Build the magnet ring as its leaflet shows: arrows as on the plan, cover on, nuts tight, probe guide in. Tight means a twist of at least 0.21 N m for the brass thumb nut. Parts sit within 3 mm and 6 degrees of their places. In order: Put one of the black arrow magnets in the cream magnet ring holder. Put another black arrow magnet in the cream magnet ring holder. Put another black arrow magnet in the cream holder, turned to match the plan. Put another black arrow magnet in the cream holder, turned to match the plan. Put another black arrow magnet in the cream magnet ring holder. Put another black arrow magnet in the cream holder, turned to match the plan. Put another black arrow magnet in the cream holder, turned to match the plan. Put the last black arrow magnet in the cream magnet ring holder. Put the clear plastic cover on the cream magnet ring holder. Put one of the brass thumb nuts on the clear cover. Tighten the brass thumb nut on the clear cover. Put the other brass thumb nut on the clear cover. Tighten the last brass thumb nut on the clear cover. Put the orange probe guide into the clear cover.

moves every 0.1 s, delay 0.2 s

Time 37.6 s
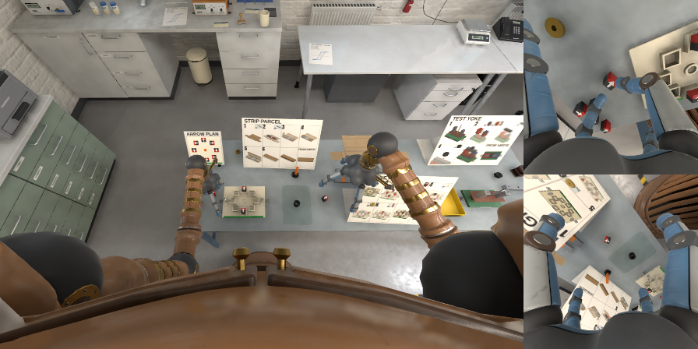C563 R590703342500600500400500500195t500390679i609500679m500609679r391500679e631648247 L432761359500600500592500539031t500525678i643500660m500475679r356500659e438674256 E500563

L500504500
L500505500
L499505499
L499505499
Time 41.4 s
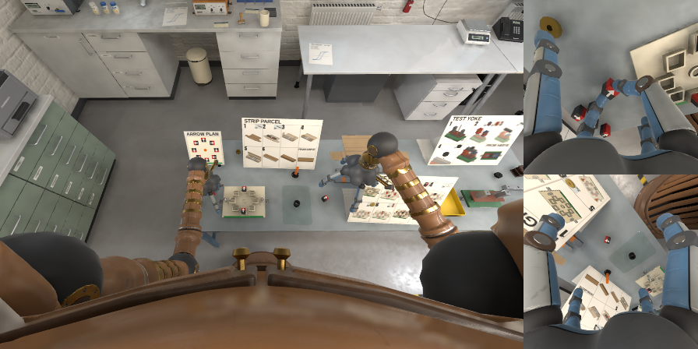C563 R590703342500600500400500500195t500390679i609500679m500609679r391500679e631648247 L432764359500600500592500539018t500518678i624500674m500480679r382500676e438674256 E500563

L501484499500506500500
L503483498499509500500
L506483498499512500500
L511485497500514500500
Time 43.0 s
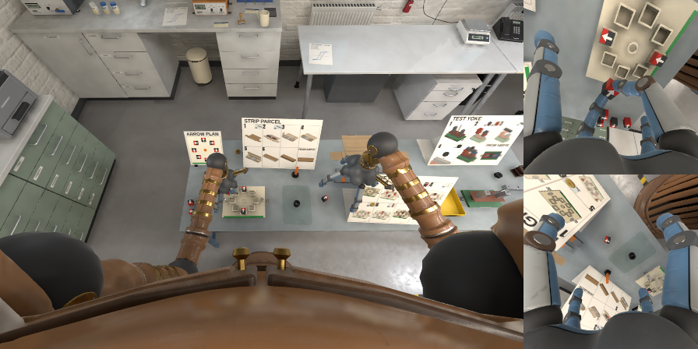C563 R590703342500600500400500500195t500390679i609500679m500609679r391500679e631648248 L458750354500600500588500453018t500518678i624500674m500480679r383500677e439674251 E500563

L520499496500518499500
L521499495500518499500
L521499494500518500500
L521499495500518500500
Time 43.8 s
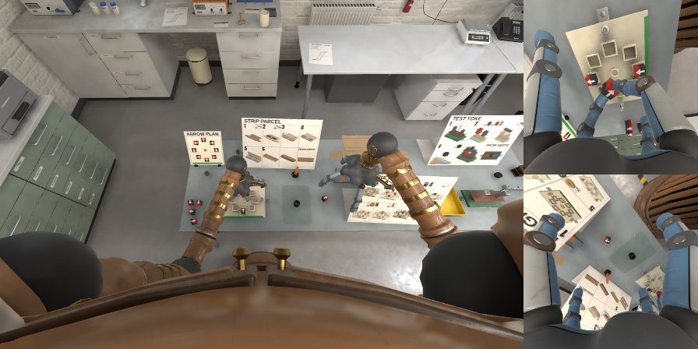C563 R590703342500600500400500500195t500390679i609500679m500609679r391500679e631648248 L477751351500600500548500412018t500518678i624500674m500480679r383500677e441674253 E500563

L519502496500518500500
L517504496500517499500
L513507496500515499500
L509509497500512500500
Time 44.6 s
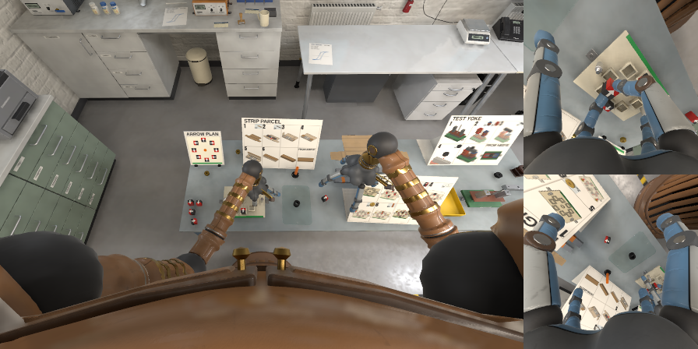C563 R590703342500600500400500500195t500390679i609500679m500609679r391500679e631648248 L491756348500600499504499400018t500518678i624500674m500480679r384500677e443674256 E500563

L500507499500501500500
L499505499
L499504499
L499503499
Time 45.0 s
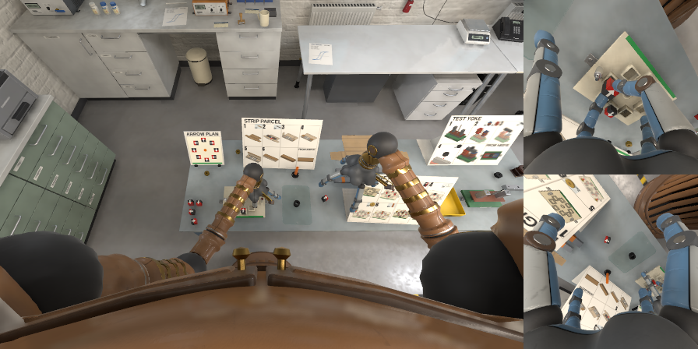C563 R590703342500600500400500500195t500390679i609500679m500609679r391500679e631648248 L491760348500600500501500400018t500518678i624500674m500480679r384500677e444674256 E500563

hold
L499500499
hold
hold
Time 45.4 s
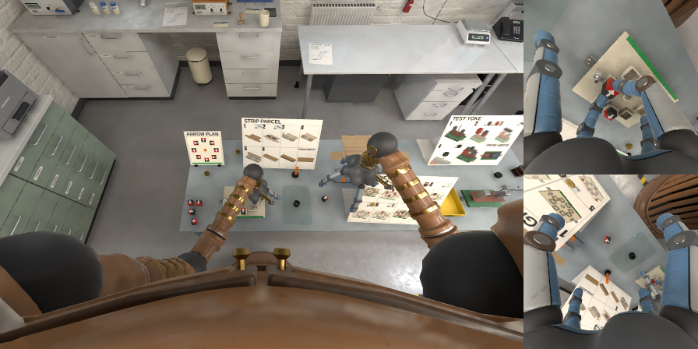C563 R590703342500600500400500500195t500390679i609500679m500609679r391500679e631648248 L491761348500600500501500400018t500518678i624500674m500480679r384500677e444674257 E500563

hold
hold
L498501499501500500500
L497502499
L497501499
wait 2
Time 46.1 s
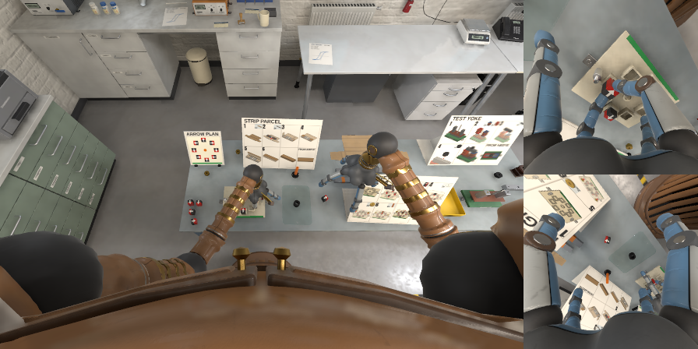C563 R590703342500600500400500500195t500390679i609500679m500609679r391500679e631648248 L491762348500600500501500400018t500518678i624500674m500480679r384500677e444674256 E500563

hold
L499499499501500500500
L498499499
hold
hold
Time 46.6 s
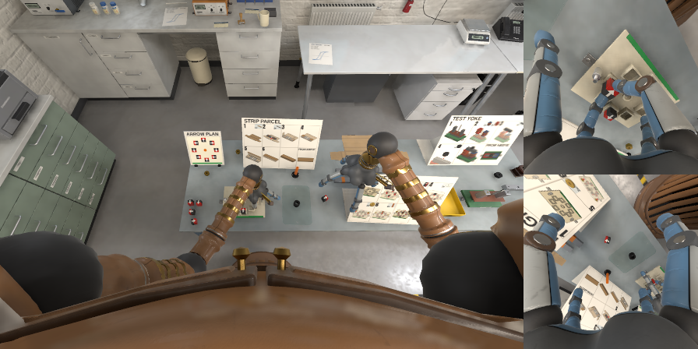C563 R590703342500600500400500500195t500390679i609500679m500609679r391500679e631648248 L491762348500600501501501400018t500518678i624500674m500480679r384500677e443674256 E500563

hold
L499499498
hold
L500499498t500476484m500540469r501500500
L500499499500499499500
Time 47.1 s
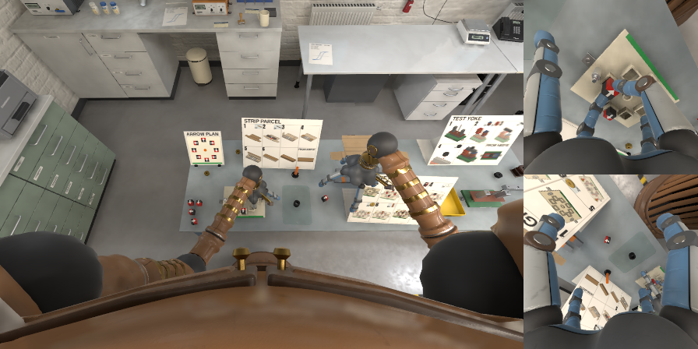C563 R590703342500600500400500500195t500390679i609500679m500609679r391500679e631648248 L490762348500600501501501400018t500518678i624500674m500480679r384500677e443674255 E500563

hold
L499499499500500500500
Lt500475483m500541468
hold
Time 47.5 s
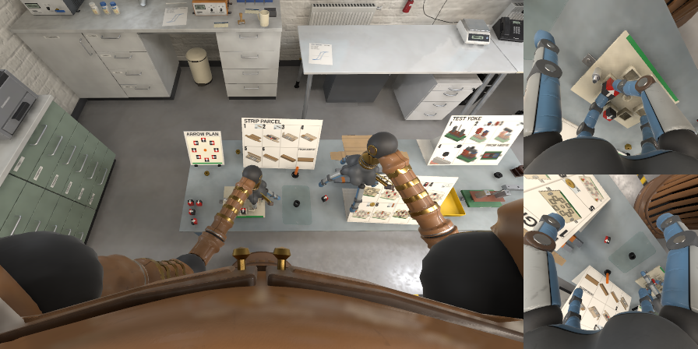C563 R590703342500600500400500500195t500390679i609500679m500609679r391500679e631648248 L490762348500600501502501400018t500518678i624500674m500481678r385500677e443674255 E500563

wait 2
L499499500500501500500
L499500500
L499502499
L499503499
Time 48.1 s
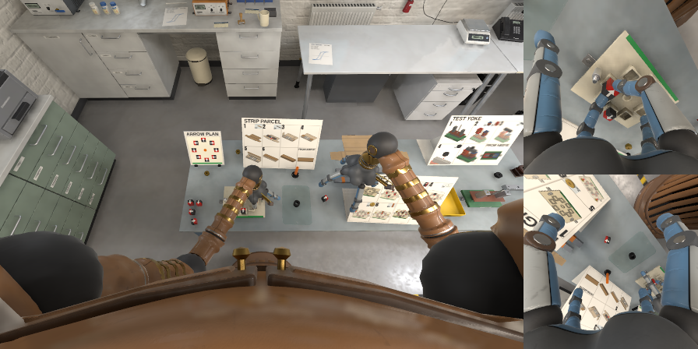C563 R590703342500600500400500500195t500390679i609500679m500609679r391500679e631648248 L491762348500600501501501400018t500518678i624500674m499481678r385500677e443674256 E500563

L500503499
L499503498
L499502499
L499502499
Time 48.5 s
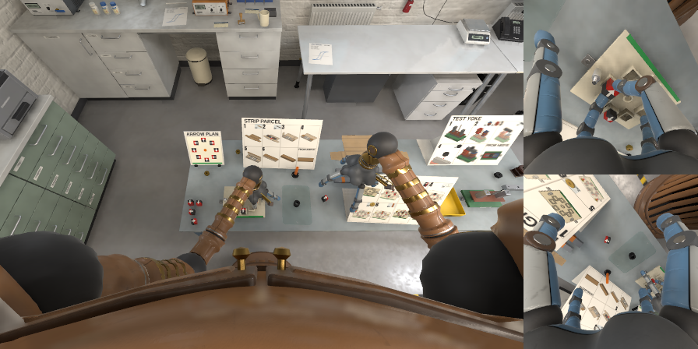C563 R590703342500600500400500500195t500390679i609500679m500609679r391500679e631648248 L491764348500600501501501400018t500518678i624500674m500481678r385500677e443674256 E500563

L499502499
L499502499
hold
hold
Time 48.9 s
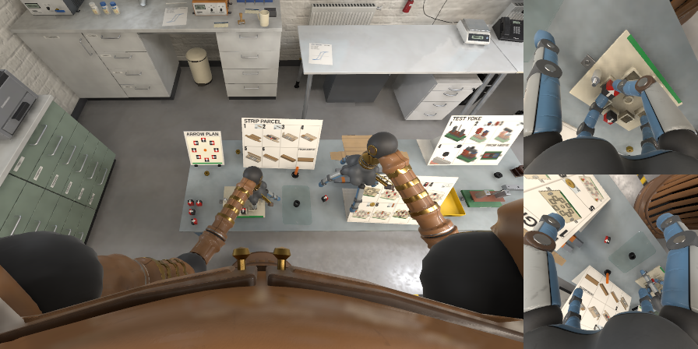C563 R590703342500600500400500500195t500390679i609500679m500609679r391500679e631648248 L491765348500600501501501400018t500518678i624500674m499481678r385500677e444674256 E500563

hold
Lt500487492i503500498m500523486
Lt500499500i501500500m500501500
Lt500501500m500499500
Lt500501500m500499500
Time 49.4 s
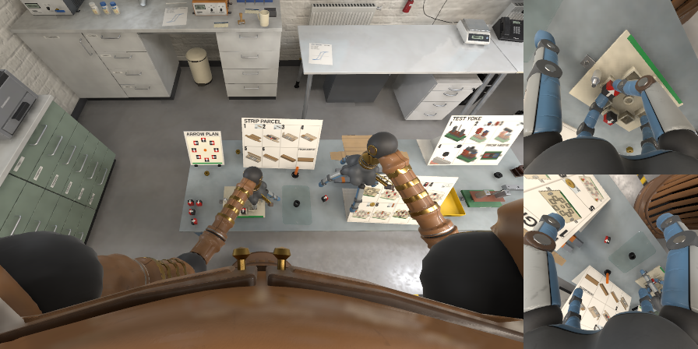C563 R590703342500600500400500500195t500390679i609500679m500609679r391500679e631648248 L491765348500600501501501400019t500519678i623500675m500481678r385500677e444674256 E500563

Lt500501499i500500501m500499499
Lt500502499i500500501m500498499r498500499
L499500499t500502499i503500498m500498499r494500497
Li504500498r495500498
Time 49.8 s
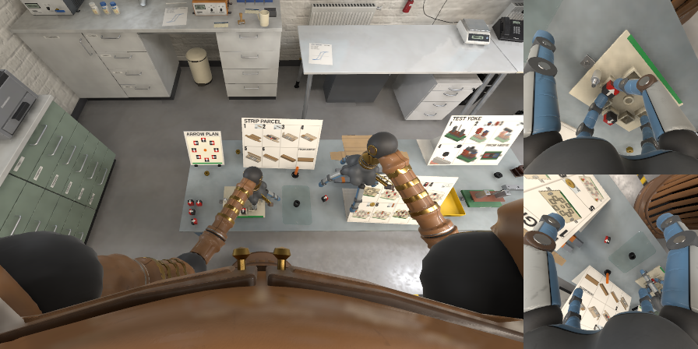C563 R590703342500600500400500500195t500390679i609500679m500609679r391500679e631648248 L491765348500600501501501400024t500521678i623500674m500478679r385500677e444674256 E500563

Lt500501500i512500492r487500493
L499499499t500501501i510500493m500499501r484500491
Lt500501501i513500490r484500490
Lt500501501i507500494r487500491
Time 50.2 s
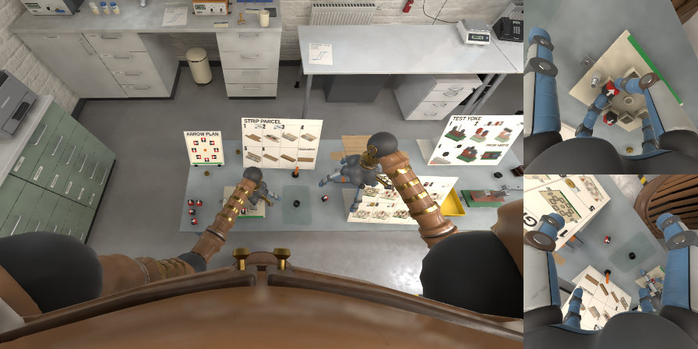C563 R590703342500600500400500500195t500390679i609500679m500609679r391500679e631648248 L491766348500600501501501400028t500523678i631500670m500476678r375500672e444674256 E500563

Li508500494r489500492
L499499499i505500496r492500494
L499498499i505500496
L499495499i506500495
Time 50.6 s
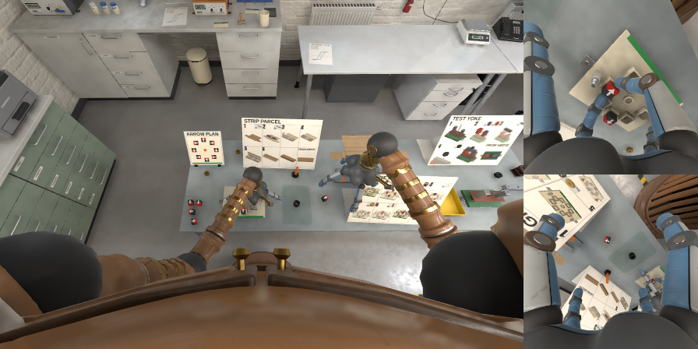C563 R590703342500600500400500500195t500390679i609500679m500609679r391500679e631648248 L491766348500600501501501400030t500524679i636500666m500475679r357500660e444674256 E500563

L499493499i507500493
L499490499r499500499
L499488499i503500497
L498485499i503500497
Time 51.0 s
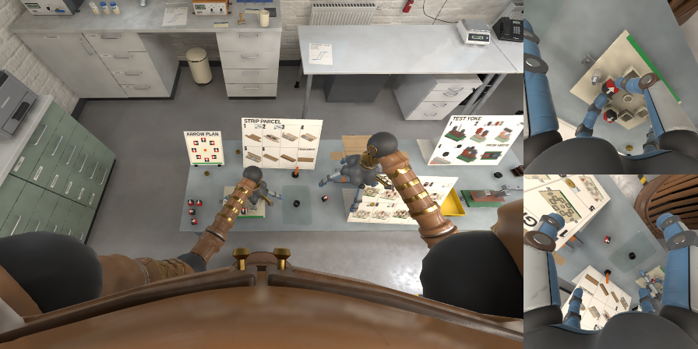C563 R590703342500600500400500500195t500390679i609500679m500609679r391500679e631648248 L491763348500600501501501400030t500525679i642500661m500475679r355500659e443674256 E500563

L497483499500499500500i503500497r498500498
L493482497500497499500
L488481495500495499500i503500497
L482484493500492499500i506500495
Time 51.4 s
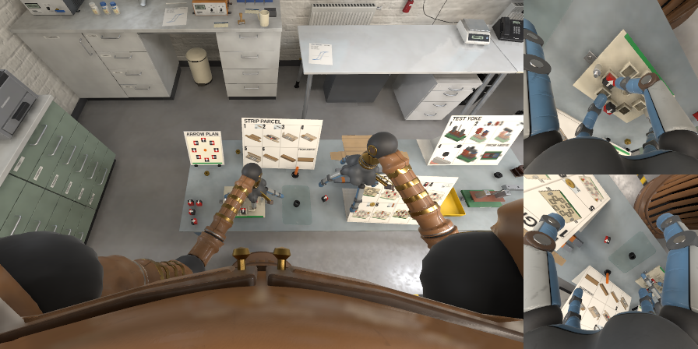C563 R590703342500600500400500500195t500390679i609500679m500609679r391500679e631648248 L489755348501600501503501400030t500525679i640500663m500475679r356500659e442674254 E500563

L476490490500489499500
L472495489500486499500i505500496e487500486
L469498489500484499500i503500497
L468500489500483499500
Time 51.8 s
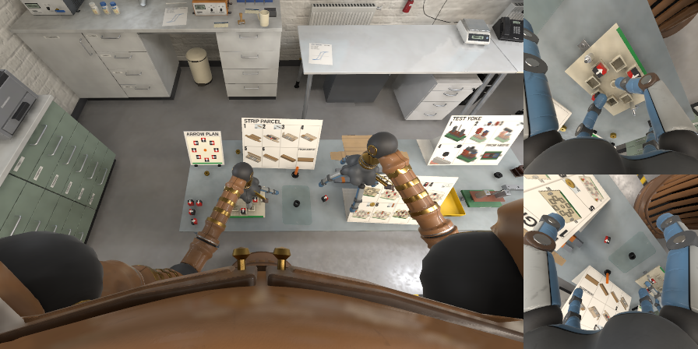C563 R590703342500600500400500500195t500390679i609500679m500609679r391500679e631648248 L481751344502600502516501401030t500525679i644500659m500475679r356500659e439674249 E500563

L467500488500482499500
L468500487500482499500t500501500m500499500
L469500488501483499500
L469501488501483499500
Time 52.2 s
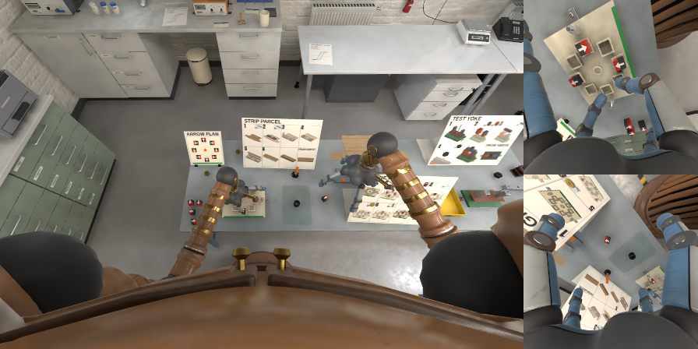C563 R590703342500600500400500500195t500390679i609500679m500609679r391500679e631648248 L468750340503600503542501409030t500525679i646500658m500475679r356500659e433674240 E500563

L469501488501482498500
L468500488501482498500
L468500488501482499500
L469500489501483499500
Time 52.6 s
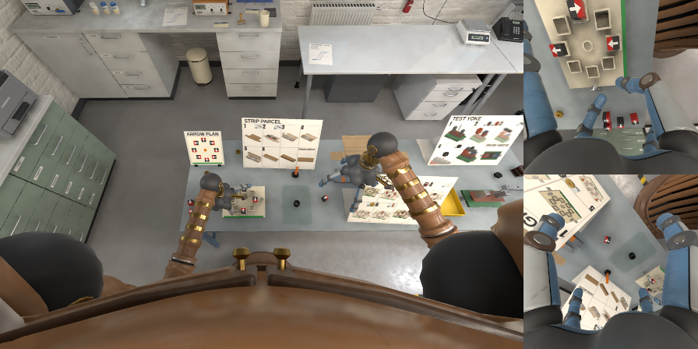C563 R590703342500600500400500500195t500390679i609500679m500609679r391500679e631648248 L454751335505600505566501425032t500525679i646500657m500474679r356500659e429673231 E500563

L469500488501483499500e495497484
L469500488501482500500
L469500488501482500500
L468500488501482499500
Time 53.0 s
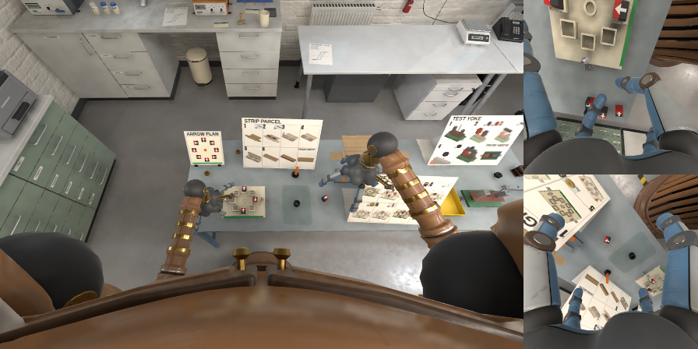C563 R590703342500600500400500500195t500390679i609500679m500609679r391500679e631648248 L440751331505600508584500445032t500525679i646500657m500474679r356500659e427671223 E500563

L469500488502483499500
L469500488502483500500
L470500488502482500500
L473502489501482500500
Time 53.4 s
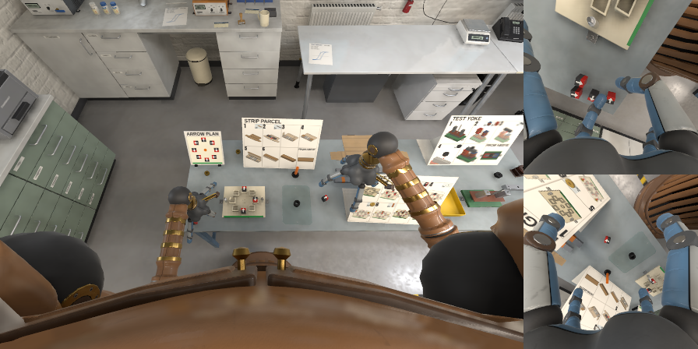C563 R590702342500600500400500500195t500390679i609500679m500609679r391500679e631648248 L427751326504599511596500470032t500525679i646500657m500474679r356500659e427669215 E500563

L476506490501483500500
L481510492502484500500e503498494
L486513494502485500500
L491514496501487501500
